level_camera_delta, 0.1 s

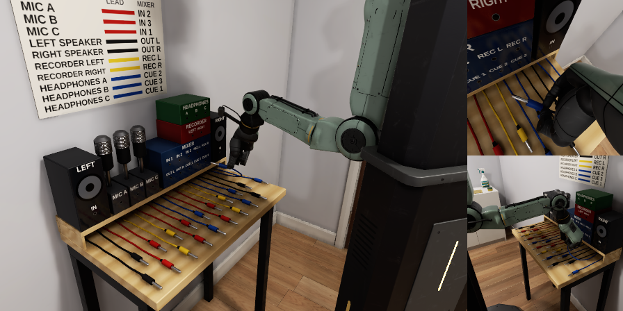R -6 453 939, -29 88 -36, 5 39 92, 0, tips 22 46 129, 25 66 131, 8 53 83, -14 49 73. Base. Camera 539, 1 39 92, 100 -2 0

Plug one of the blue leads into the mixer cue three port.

R487502506494532507500t502503499i501497498m500500500r500501499 B500500500
